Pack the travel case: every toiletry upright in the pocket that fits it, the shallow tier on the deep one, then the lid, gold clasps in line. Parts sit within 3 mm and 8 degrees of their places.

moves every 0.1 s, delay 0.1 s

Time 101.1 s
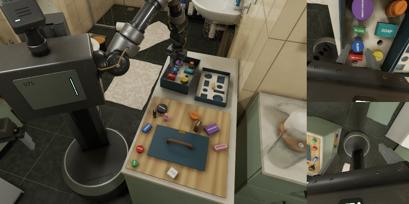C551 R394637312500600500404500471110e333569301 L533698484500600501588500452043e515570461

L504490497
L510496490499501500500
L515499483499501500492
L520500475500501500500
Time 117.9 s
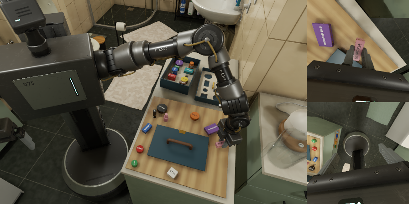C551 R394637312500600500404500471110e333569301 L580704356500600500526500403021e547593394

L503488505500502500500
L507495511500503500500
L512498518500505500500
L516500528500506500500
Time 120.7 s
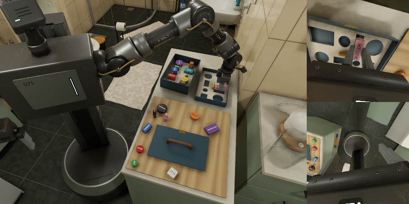C551 R394637312500600500404500471110e333569301 L597705447500600500471500404021e544594438

L500508500
L500502500
hold
hold
L500500500
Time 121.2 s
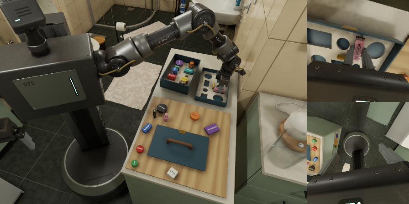C551 R394637312500600500404500471110e333569301 L597710447501600500471500404021e545597439

hold
hold
L500500500500501500500
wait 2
L500502500
L499505500
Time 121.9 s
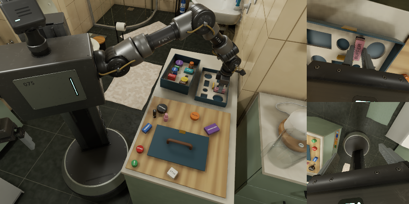C551 R394637312500600500404500471110e333569301 L597710447501600500470500405021e546597438

L499506500
L500505499
L500503499
hold
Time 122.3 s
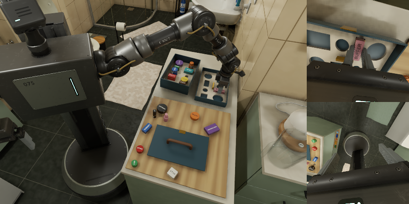C551 R394637312500600500404500471110e333569301 L597712447500600500470500405021e546599439

hold
hold
L500500500500500500514
L500500500500500500506
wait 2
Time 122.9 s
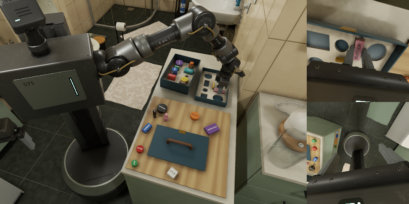C551 R394637312500600500404500471110e333569301 L597713447500600500470500405021e546599439

hold
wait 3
L500497500
L500493500
L500486500
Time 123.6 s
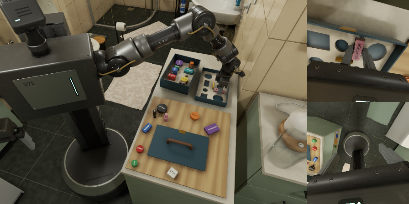C551 R394637312500600500404500471110e333569301 L597712447500600500470500405027e546599439

L501479500
L501475500
L500476499
L499482498500499501500
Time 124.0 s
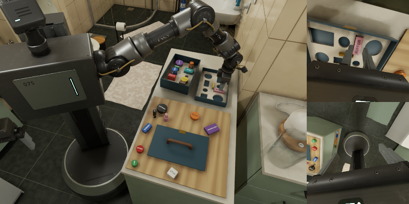C551 R394637312500600500404500471110e333569301 L598704446501600500470500405027e544594438

L498490495500498501500
L498497488500495500500
L498499479500492500530
L497499468500489500500
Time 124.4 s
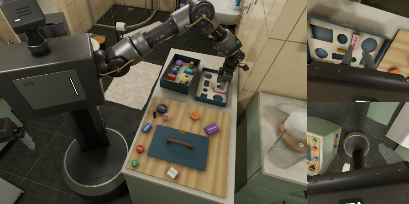C551 R394637312500600500404500471110e333569301 L597700444500600500473500404027e543590437

L494498460500488500500
L492499456500487500500
L490499453500487500500
L487500453500487500500
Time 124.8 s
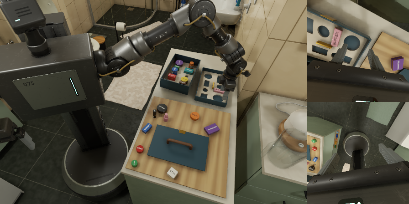C551 R394637312500600500404500471110e333569301 L595700426500600500492500400057e543588433

L485500453500487500500
L483500455500487500500e501496486
L481498456500487500500
L480498457500487500500
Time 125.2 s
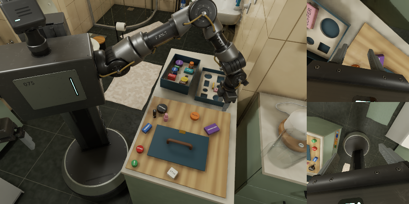C551 R394637312500600500404500471110e333569301 L588700407501600501511500401057e543586428

L479498456499487500500
L479499460499488500500
L479500464500488501500
L481502470500488501500
